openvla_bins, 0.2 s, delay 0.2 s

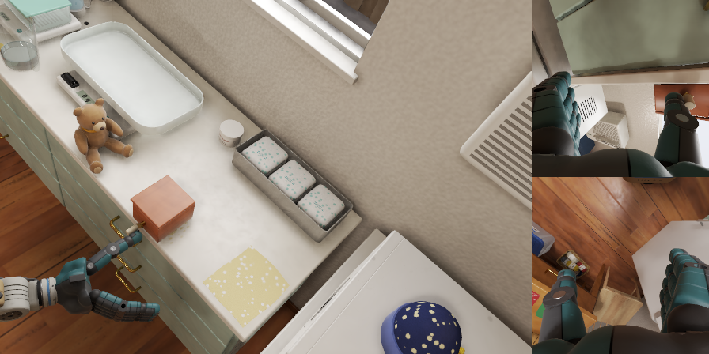R 87 797 528, -24 58 78, -3 -81 59, 156, tips 0 -96 181, 43 93 184, 14 93 184, -14 93 184, -43 93 184. L -303 235 1006, 88 -8 48, -28 -88 38, 156, tips 0 96 180, 43 -93 183, 14 -93 183, -14 -93 183, -43 -93 183. Camera 1820, 24 -58 -78

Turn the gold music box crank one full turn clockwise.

128 128 128 128 128 128 255 128 128 128 128 128 128 128 128 128 128 128 128 128 128 128 121 122 130 128 128 128 255 128 128 128 128 128 128 128 128 128 128 128 128 128 128 128
